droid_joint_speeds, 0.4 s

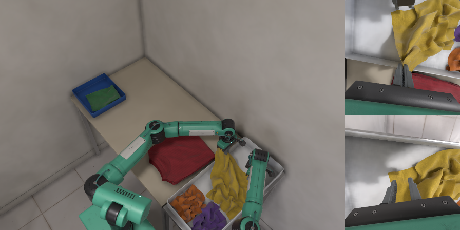R joints 81 9 -74 44 -106 96 107, 781 -106 80, -4 -1 -100, -96 -29 4, 28. L joints 90 14 -83 58 -88 90 135, 751 63 156, 0 -14 -99, -100 -3 1, 2. Torso joints 586. Base. Camera -4 -367 1543, 39 47 -79, 76 -64 0

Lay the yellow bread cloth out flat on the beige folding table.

[0.06, 0.00, -0.06, 0.00, 0.08, 0.01, 0.01, 0.75, 0.12, -0.01, -0.02, -0.04, 0.09, 0.07, 0.00, 0.97, -0.075, 0.000, 0.000, 0.000]
